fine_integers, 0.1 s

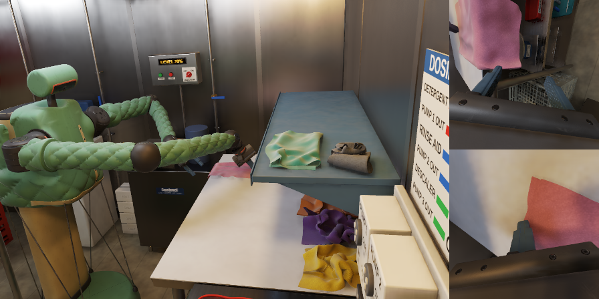R 921 304 917, 48 26 -84, -74 -39 -54, 0. L 577 381 868, 74 -13 -67, -66 11 -75, 80. Base. Camera 1305 -1334 1646, -29 89 -34, 96 28 -8
92137,30422,91690,-22444,13490,-3940,0,57658,38066,86803,-15887,18871,-8462,7976,0,0,0

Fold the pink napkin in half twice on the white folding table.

93515,30440,91488,-22444,13499,-3958,0,57663,38058,86808,-15885,18871,-8463,7976,6,-2,-1
